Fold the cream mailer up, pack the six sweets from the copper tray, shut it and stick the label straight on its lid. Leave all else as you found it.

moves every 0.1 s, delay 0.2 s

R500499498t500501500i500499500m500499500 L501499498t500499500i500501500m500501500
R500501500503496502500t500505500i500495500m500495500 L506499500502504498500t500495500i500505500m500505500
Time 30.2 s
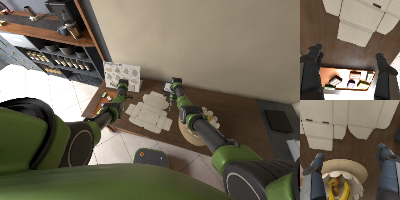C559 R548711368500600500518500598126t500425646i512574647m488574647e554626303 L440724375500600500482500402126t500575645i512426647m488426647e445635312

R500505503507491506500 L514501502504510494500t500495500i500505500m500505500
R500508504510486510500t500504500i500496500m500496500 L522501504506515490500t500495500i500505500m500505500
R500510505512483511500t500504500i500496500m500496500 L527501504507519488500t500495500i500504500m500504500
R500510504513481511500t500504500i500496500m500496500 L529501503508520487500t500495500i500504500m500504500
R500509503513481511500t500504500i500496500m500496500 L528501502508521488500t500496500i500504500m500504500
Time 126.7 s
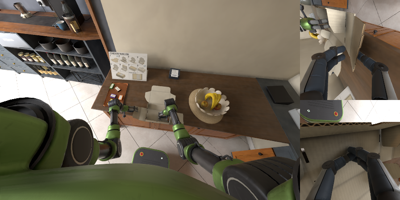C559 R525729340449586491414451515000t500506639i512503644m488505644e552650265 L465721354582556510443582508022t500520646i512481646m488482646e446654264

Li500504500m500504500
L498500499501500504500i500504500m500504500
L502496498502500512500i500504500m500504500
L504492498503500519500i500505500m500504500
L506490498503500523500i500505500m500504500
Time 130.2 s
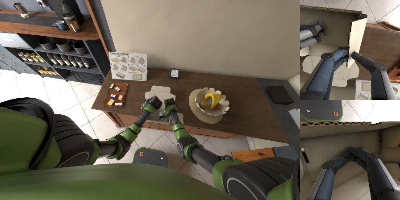C559 R525729340449586491414451515000t500506639i512503644m488505644e551650266 L495705350508597521401505514000t500511641i512498645m488495646e456654267

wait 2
L495504500
L484505501
L473507503
L466510505t500484494m500526482
L464513505
L464515505
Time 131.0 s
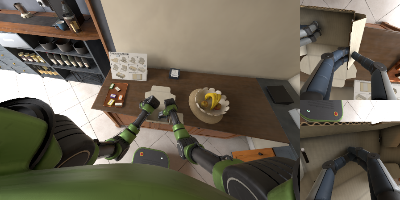C559 R525729340449586491414451515000t500506639i512503644m488505644e551650266 L489706351509597521401506514000t500511641i512499645m488497645e454654265

L471513504
L481509503
L492504501
Lt500481492m500522485
hold
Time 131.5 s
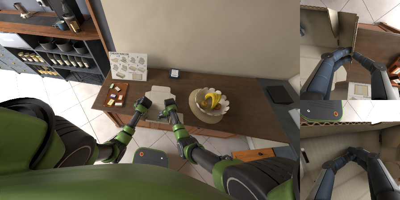C559 R525729340449586491414451515000t500506639i512503644m488505644e551650266 L479710352510597520401507514000t500513642i512499644m488499644e451655262

hold
R501505495
Re500505499 L500499500e501505501
Re500510498 Le501509502
R501506495e500514497 L500500500e501512502
Re500511498 Le501510502
hold
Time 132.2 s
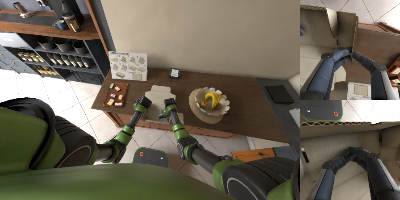C559 R525727340449586491414451515000t500506639i512503644m488505644e551650265 L478708352510597520401507514000t500513642i512499644m488499644e451655262

hold
hold
hold
R502486496499501498500t500514490i500484491m500482491
R505466498500501496500t500496500i500500498m500497498
R512452507503501491500t500474505i500519502m500518502
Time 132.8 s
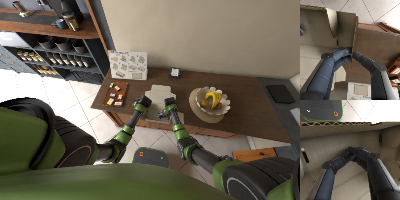C559 R525726340449586491414451515000t500506639i512503644m488505644e552650265 L478707352510597520401507514000t500513642i512499644m488499644e451655262

R520450516506501485500t500469506i500523503m500525503
R526456522507501481500i500522503 L500500498
R529461526505501481500t500482502i500515501m500514501
R532471527497501486500
R534482527488500493500
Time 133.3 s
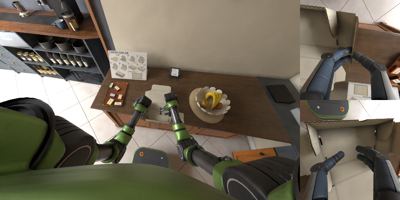C559 R533708345466594497407467514037t500473646i512526647m488528647e551650264 L478707352510597520401507514000t500513642i512499644m488499644e451655262

R535491524481500499500
R534496522478500502500 Lt500481492i500521486m500523485
R530502519478500503500
R526508515481500503500
R518517509487500502500
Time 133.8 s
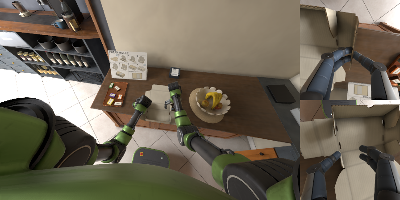C559 R545704354470593479405474520046t500468646i512531647m488531647e551643280 L478707352510597520401507514000t500513643i512499644m488499644e451655261

R510524504
R503530501
R500531501
R500523500
hold
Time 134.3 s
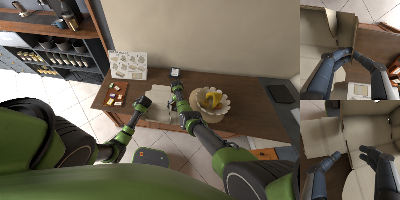C559 R550713357468588465406475523046t500468646i512531647m488531647e554630299 L478707352510597520401507514000t500513643i512499644m488499644e450655261

hold
R500500499
hold
hold
hold
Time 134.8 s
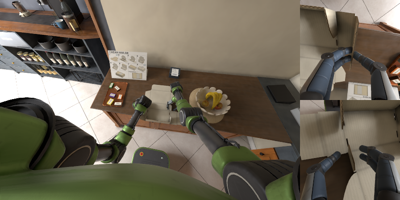C559 R550717357468589466406475523046t500468646i512531647m488531647e554628301 L478707352510597520401507514000t500513643i512499644m488499644e450655261

hold
R500498497
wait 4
Rt500505500i500495500m500495500
hold
Rt500506500i500495500m500495500
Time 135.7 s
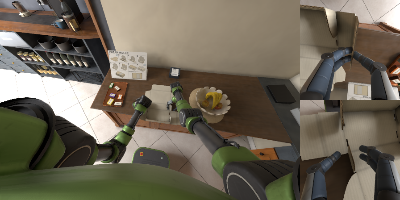C559 R550716357468589466406476523046t500468646i512531647m488531647e554629300 L478707352510597520401507514000t500513643i512499644m488499644e450655261

Rt500506500i500495500m500495500
Rt500506500i500495500m500495500
Rt500506500i500495500m500495500
Rt500506500i500495500m500495500
Rt500506500i500495500m500495500
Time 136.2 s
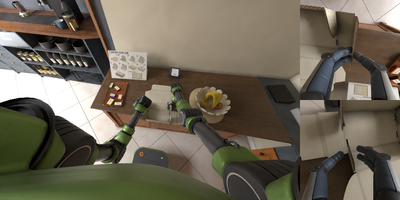C559 R550716357468589466406475523028t500478646i512523647m488523647e554629300 L478707352510597520401507514000t500513643i512499644m488499644e450655261

Rt500506500i500495500m500495500
Rt500506500i500495500m500495500
Rt500506500i500495500m500494500
Rt500506500i500495500m500494500
Rt500506500i500494500m500494500
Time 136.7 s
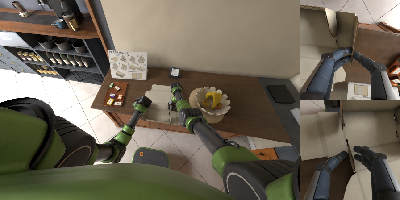C559 R550716357468589466406475523011t500487646i512515647m488516647e554629300 L478707352510597520401507514000t500513643i512499644m488499644e450655261

Rt500505500i500494500m500494500
R500498499i500494500m500494500
R498495501t500502499i500499499m500498499
R497493503501500501500t500514493i500491496m500490495
R497492500507500500500t500525485i500483491m500481490
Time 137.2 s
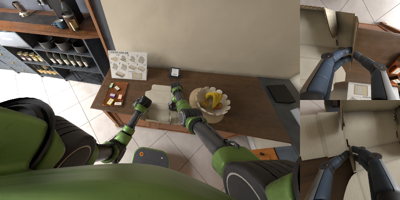C559 R550716357468589466406475523000t500492647i512509648m488510648e554629300 L478707352510597520401507514000t500513643i512499644m488499644e450655261

R497494495513500499500t500531478i500476486m500475486
R498497488518500498500t500529480
R498497485522500498500t500528481i500476487m500475486
R498499483523500497500
R498500484524501497500
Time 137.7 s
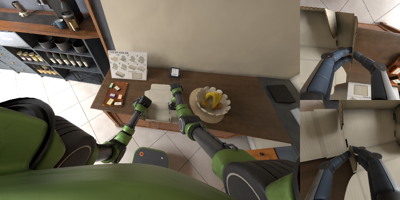C559 R549715357469592475406474520000t500495644i512509646m488509647e553637290 L478707352510597520401507514000t500513643i512499644m488499643e450655261

R498502485524501497500
R498503485524500497500
R498504485524500497500
R499504485524500497500
R499505486524500498500
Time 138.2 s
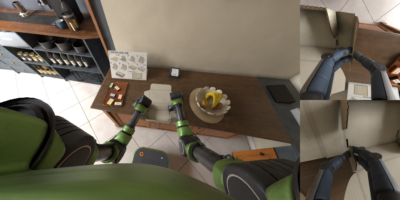C559 R549715352473596506405473512000t500495644i512509646m488509647e554650265 L478707352510597520401507514000t500513643i512499644m488499644e450655261

R499506486524500498500
R498507487524500497500
R498508487525500497500
R498508488525500497500
R498509488525499497500t500527482i500475486
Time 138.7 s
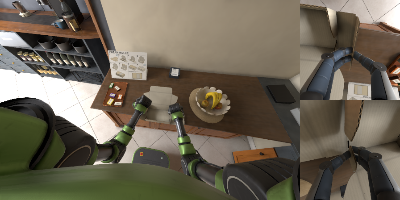C559 R548717348477590537403474504000t500495644i512509646m488509647e555655243 L478707352510597520401507514000t500513643i512500644m488499644e450655262

R498511489525499497500
R499513490524499497500
R499512492519500498500
R499507494512500499500
hold
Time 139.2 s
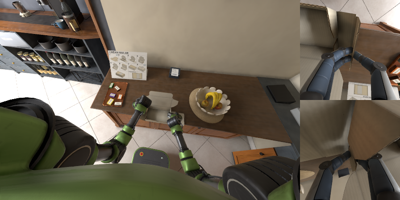C559 R548721345481574564402479495000t500495644i512509646m488509647e558654226 L478707352510597520401507514000t500513643i512500644m488499644e450655262

R499501499
hold
R499500499
hold
R499501498504499499500
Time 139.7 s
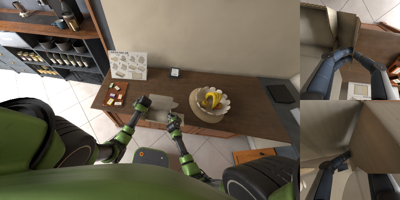C559 R548723343482567571402480494000t500495644i512509646m488509647e559654223 L478707352510597520401507514000t500514643i512500644m488499644e450655262

R499502498505499499500
hold
Rt500527483m500475485
hold
hold
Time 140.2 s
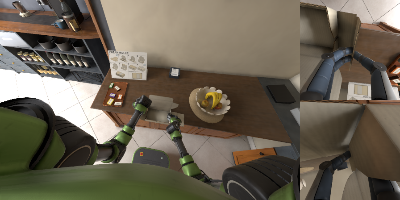C559 R548723343482565574402481492000t500495644i512509646m488508647e559654222 L478707352510597521401507514000t500514643i512500644m488499644e450655262

R500499499501500500500
Lt500487495i500514491m500515490
Lt500497499i500503498m500504498
Lt500501500i500499500m500499500
Lt500502500i500498500m500499500
L500495500498500498500t500501500
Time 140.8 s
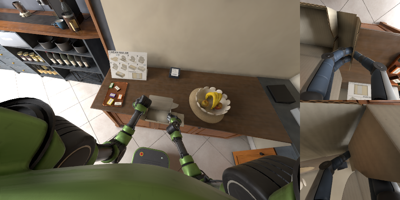C559 R548723343482565574402481492000t500495644i512509646m488509647e559654222 L478707352510597520401507514000t500515643i512499644m488498644e450655262

L498482502495502492500
L496471503492504485500
L491471504490505480500
R499500499 L486478503489505478500t500499500
Rt500526484i500474486m500474485 L482488503488505478500
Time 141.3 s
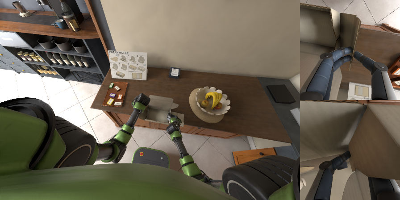C559 R548723343482564574402481492000t500495644i512509646m488509647e559654222 L478702353519597515403517515002t500516644i512498644m488497644e450654264

L480495502488505478500t500500501i500492501m500493501
L479500502488504478500t500500501i500490502m500491502
L480504502489504477500t500499501i500491502m500491502
L482508502490503477500t500499501
L485515500492502476500i500497501m500497501
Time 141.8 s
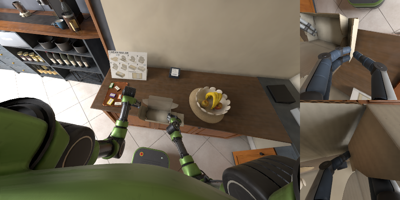C559 R548723343482565574402481492000t500495644i512508646m488509647e559654222 L472698354546589499412545516006t500516644i512492645m488492645e449654267

L490521499493501476500m500498501
L494527498495501476500
L497531498495500476500
L500535498496500476500
L506542496496499478500
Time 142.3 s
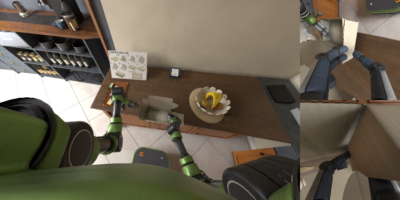C559 R548723343482565574402481492000t500495644i512508646m488509647e559654222 L468704354572568487433573512011t500515645i512487647m488487647e446653273

L514543495498499483500
L521533494499499490500
L525517494500500495500
L527502494500500498500
L527492494500500499500m500499500
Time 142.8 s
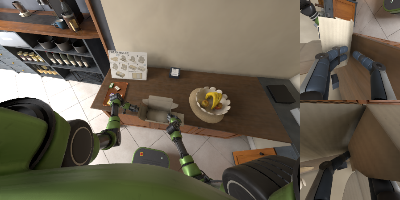C559 R548723343482565574402481492000t500495644i512508646m488509647e560654222 L471719352588545484456590508011t500515645i512487647m488487647e444652279

L526485494i500499500
L522483495500500501500
L515488496
L508493497
Lm500498500
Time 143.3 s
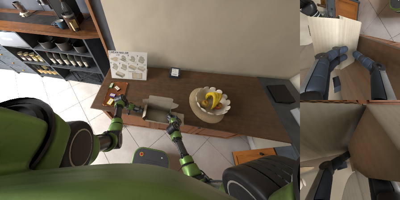C559 R548723343482565574402481492000t500495644i512509646m488508647e559654222 L482716351589543484457590508011t500515645i512487646m488487646e446653275

Li500498500
hold
Lt500502500i500496500m500496501
L503496499500499495500t500511500i500486500m500486501
L506491497499499489500t500514500i500481500m500480500
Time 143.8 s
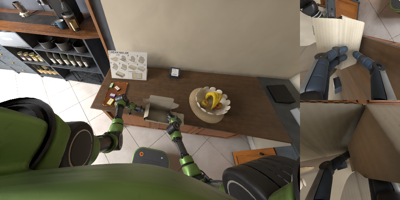C559 R548723343482565574402481492000t500495644i512509646m488508647e559654222 L483715350588544484457590508011t500515645i512486646m488486646e446653274

L512487496498499488500i500481500m500481500
L516485495i500487500m500485500
L517487495500500502500i500492500
L515491495502500510500i500502500m500496500
Rt500526484i500474485m500474483 L512494496503500516500t500494499m500501500
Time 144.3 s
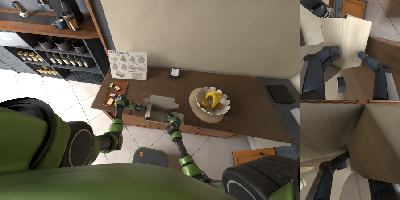C559 R548723343482565574402481492000t500495645i512508646m488508647e560654222 L488711349593534484466594506048t500529645i512464646m488464646e447653274

L510496498504500519500i500505500m500506500
L509498498504500520500t500493499i500504500m500507500
L508501499504500520500t500494499i500505500m500508500
L507503499503500520500t500494499
L507504498503500520500t500496500
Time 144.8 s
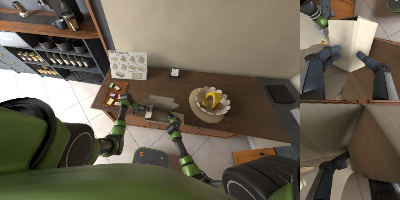C559 R548723343482565574402481492000t500495645i512508646m488508646e559654222 L491710349581557486444582510037t500524644i512470646m488469646e448654269

L507506498503500521500t500496500i500502500m500504500
L507507498504500521500i500502500
L506506498503500516500t500495499i500503500m500503500
Lm500503500
L502503499501500504500t500497500
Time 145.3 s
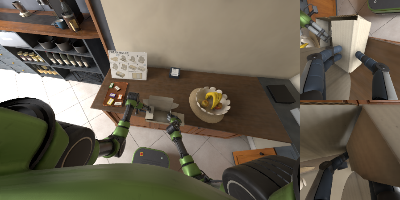C559 R548724343482565574402481493000t500495645i512508646m488508646e559654222 L493712348564576489425565513031t500521645i512473646m488472646e450654268

R499499500 L502502499t500499500i500501500m500501500
Lt500500501i500499500
Lt500501501m500500499
L500501499499501498500t500499500i500501500m500501500
L496501499498501493500t500497499i500503499m500503499
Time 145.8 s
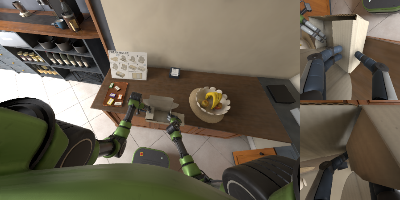C559 R548724343482565574402481493000t500495645i512509646m488508646e559654222 L493713349559580491421560513030t500520645i512473646m488473646e451654268

L493502499498500491500
L496507499500500499500t500496499i500504499m500504499
L500512498502500510500i500503500
L504517498503500520500
L504517498503500521500i500504499m500504499
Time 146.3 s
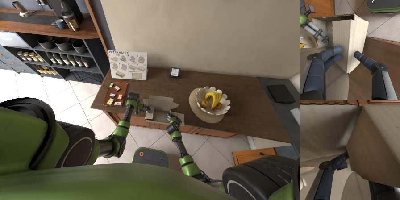C559 R548724343482565574402481493000t500495645i512508646m488508646e559654222 L492714349563577489424564513027t500517644i512474646m488473646e450654268

L503513498503500516500m500504500
Lm500503500
Rt500525485m500474484 Lt500498500i500504500m500503500
Lt500497500i500504500m500503500
Li500505500m500504500
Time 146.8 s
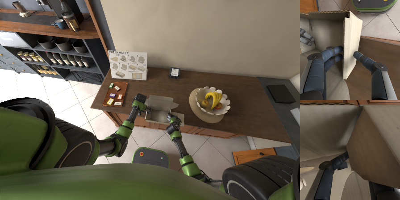C559 R548724343482565574402481493000t500495645i512508646m488508646e559654222 L492718349545589493412546515024t500517644i512475645m488476646e452654269

Lt500495499i500506499m500505499
Lt500497499i500504499
Lt500498500i500502500m500502500
Lt500499500i500500501m500500501
Lt500500501m500499501
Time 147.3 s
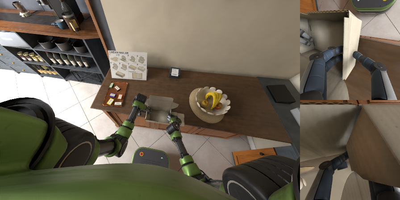C559 R548723343482565574402481493000t500495645i512508646m488508646e559654222 L492719348545589493412545515019t500515644i512478645m488478646e452654269

Lt500501501i500499500
Lt500502501
hold
Lm500499500
hold
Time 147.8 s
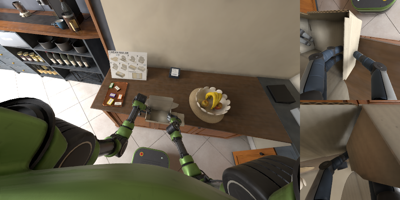C559 R548723343482565574402481493000t500495645i512508646m488508646e559654222 L492719348545589493412545515024t500517645i512476646m488476647e452654269

hold
hold
L501504499501500508500i500500501
L502506499502500516500t500494498i500506499m500507498
L502508499504500523500t500483493i500515496m500515496
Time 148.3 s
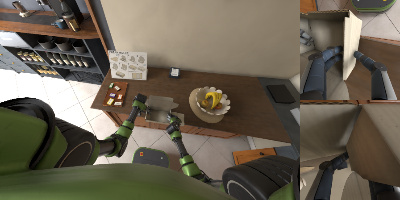C559 R548723343482565574402481493000t500495645i512508646m488508646e559654222 L492719348544590493412544515025t500517645i512475646m488475647e453654269

L503509499504500525500t500481491i500518494m500517495
L505509499505500526500t500482492i500515495m500514496
L506508498504500523500t500484493m500511497
L504507498502500511500t500484493
L501506498499500496500t500485493i500509498
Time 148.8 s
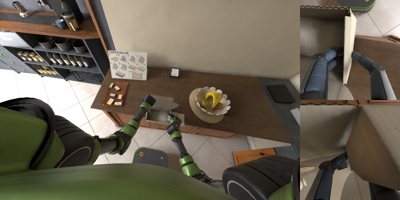C559 R548724343482565574402481493000t500494645i512509646m488507646e559654222 L493722349513599498402513517005t500508641i512486643m488487644e458652274

L498505499497500484500t500484492m500508497
L497504499496501479500i500509497m500509497
L496504499495501477500t500484492i500511496m500510496
Ri500473484 L497503499495500476500i500513495m500512495
L496503499496500476500t500483492i500515495m500514495
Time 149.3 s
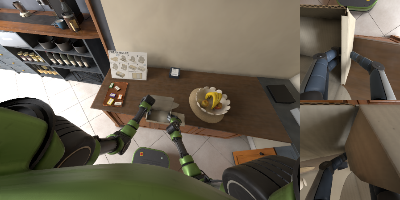C559 R548724343482565574402481493000t500494645i512509646m488507646e559654222 L492722349524597496404524516003t500507640i512486644m488486644e457653273

L497503499496500477500i500517493m500516494
L498502499498500483500
L499501499499500491500i500520491m500519491
L501500498501500502500t500484492i500522490m500521491
L502500498502500510500
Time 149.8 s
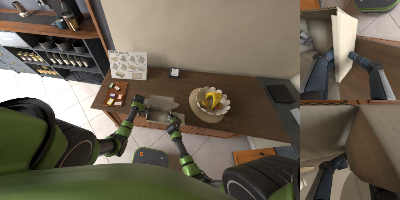C559 R548723343482565574402481493000t500494645i512509646m488507646e559654222 L492722349551586491415551514003t500504640i512484646m488484646e452654270

L503500498503500515500
L503501498503500517500
L503502498503500518500
L503502498502500517500
L502502498502500513500
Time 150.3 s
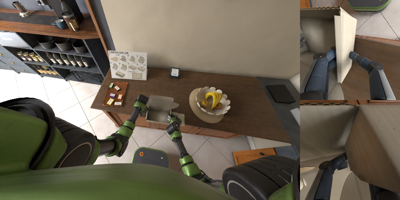C559 R548724343482565574402481493000t500494645i512509646m488507646e559654222 L492722349535594495408535516002t500505640i512485645m488486645e454653271

hold
hold
hold
hold
Lt500487493i500515493m500514493
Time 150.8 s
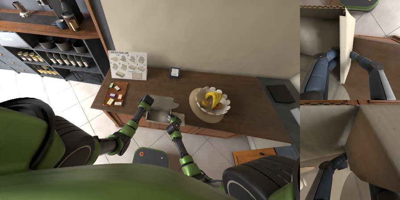C559 R548724343482565574402481493000t500494645i512509646m488507646e559654222 L492722349524597497404524516003t500506641i512486645m488486645e456653272

Lt500495498i500505498m500505498
Lt500501500i500499500m500499500
Lt500502500i500498500m500498500
Lt500503500i500497500m500497500
Lt500504500i500497500m500497500
Lt500517503i500488501m500488501
Rt500524486i500472483 L500501499t500522504i500486501m500487501
Lt500521503i500487501m500487501
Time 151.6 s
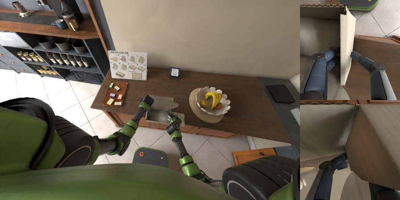C559 R548723343482565574402481493000t500495645i512508646m488508646e559654222 L492722348524597496404524516014t500511642i512480645m488480645e456653272

Lt500507501i500491500m500491500
L500496499i500499500m500495500
L501479498t500497500i500503500m500498500
Ri500474485 L503461496499499499500i500505500m500503500
L505453495499499494500i500505500m500506500
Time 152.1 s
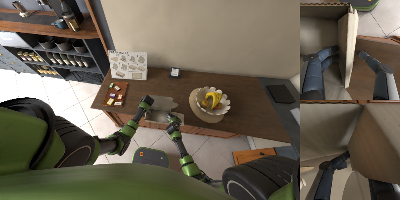C559 R548723343482565574402481492000t500494645i512508646m488508646e559654222 L492723348524597496404524516049t500531645i512465646m488465646e456653272

L507457495498499488500i500504500m500507500
L507470495497500483500t500498500m500501500
L507480497496500479500t500488497i500508499m500506499
L507488497496500478500t500480494i500513497m500511497
L507490498496500477500t500484495i500510498
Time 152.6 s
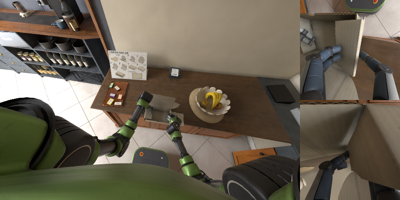C559 R548723343482564574402481492000t500494645i512508646m488507646e559654222 L495707347536593495408536515042t500530645i512471646m488470646e453654269

L508491498496500476500t500490498m500506499
Rt500526485m500478486 L509491498497500476500t500497501i500502500m500500501
L510492497497500476500t500500502i500499501m500496502
Rm500480487 L511494497497500477500t500498500m500497501
L510500498498500482500t500497500i500497501m500497501
